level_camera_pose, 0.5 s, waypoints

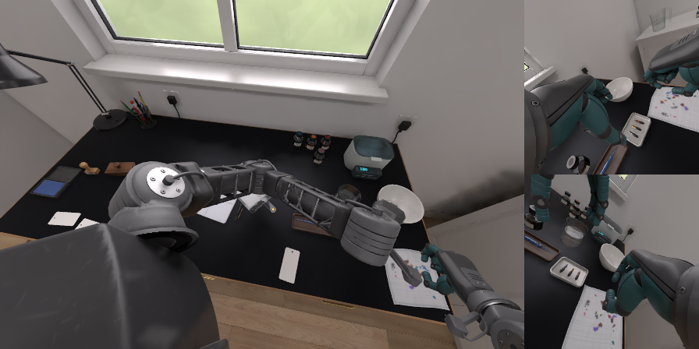R 427 523 47, 8 99 13, 26 -15 95, 10, tips 18 29 106, 18 65 107, 7 44 74, -10 40 66. L 310 472 130, 23 97 -1, -74 17 -65, 79, tips 15 0 125, 21 -94 125, 4 -94 125, -12 -95 122. Base. Camera 652, 0 84 54, 100 0 0
R607631262508599513526485595010t500500500i500500500m500500500r500500500 L578618282523597499426517435079t500500500i500500500m500500500r500500500 B500500500

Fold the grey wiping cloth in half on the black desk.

R642624238514597519525478594010m500500499 L598623247534594501441522422080
